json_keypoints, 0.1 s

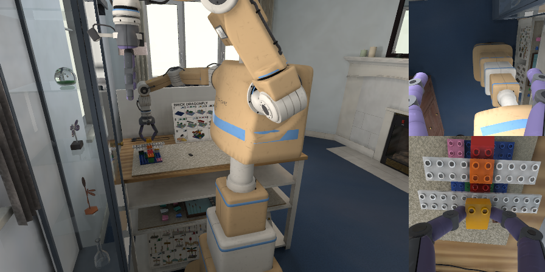R 380 -550 130, -1 1 -100, 100 7 -1, 25, tips 0 -20 146, 0 22 147. L 398 183 545, 4 0 -100, 0 -100 0, 126, tips 0 75 146, 0 -74 147. Base. Camera 358 802 641, -22 -91 -35, -97 24 -1
{"right": {"points": [380.8, -551.0, 249.5, 357.3, -551.7, 129.7, 401.9, -548.5, 129.3], "thumb": [0.0, -19.7, 145.6], "index": [0.0, 21.6, 146.9]}, "left": {"points": [392.9, 182.7, 665.2, 398.1, 109.8, 545.3, 398.1, 255.9, 545.4], "thumb": [0.0, 74.5, 146.0], "index": [0.0, -74.1, 146.5]}, "base": [0.0, 0.0, 0.000]}

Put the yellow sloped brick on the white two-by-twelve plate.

{"right": {"points": [382.4, -549.7, 245.1, 366.8, -550.2, 125.2, 396.6, -548.1, 125.0], "thumb": [0.0, 5.7, 133.9], "index": [0.0, -15.5, 127.9]}, "left": {"points": [392.5, 182.3, 665.4, 397.7, 109.3, 545.5, 397.7, 255.4, 545.6]}, "base": [0.3, 0.0, 0.000]}
